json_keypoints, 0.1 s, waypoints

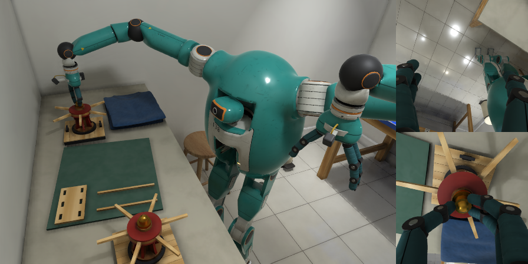R 378 -665 171, 0 -2 -100, -23 -97 2, 17, tips 0 -18 145, 12 16 145, -12 17 146. L 271 368 367, 0 0 -100, 0 -100 0, 126, tips 0 75 145, 12 -74 147, -12 -74 147. Base. Camera 848 466 792, -62 -54 -57, -67 74 4
{"right": {"points": [378.3, -662.6, 291.0, 382.2, -647.2, 170.6, 373.8, -683.4, 171.5], "thumb": [0.0, -17.8, 144.6], "index": [11.5, 16.2, 145.2], "middle": [-11.5, 16.9, 146.0]}, "left": {"points": [271.0, 368.4, 486.5, 271.2, 295.2, 366.6, 271.0, 441.3, 366.5], "thumb": [0.0, 75.2, 145.4], "index": [11.5, -74.0, 146.6], "middle": [-11.5, -74.0, 146.6]}, "base": [0.0, 0.0, 0.000]}

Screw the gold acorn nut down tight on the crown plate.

{"right": {"points": [381.1, -664.4, 292.0, 387.7, -659.1, 171.7, 369.6, -673.6, 172.3], "thumb": [0.0, -7.6, 140.5], "index": [11.5, 10.5, 143.2], "middle": [-11.5, 9.1, 142.8]}, "left": {"points": [271.1, 368.2, 486.7, 271.4, 295.0, 366.7, 271.2, 441.1, 366.6]}, "base": [0.4, -0.2, 0.000]}
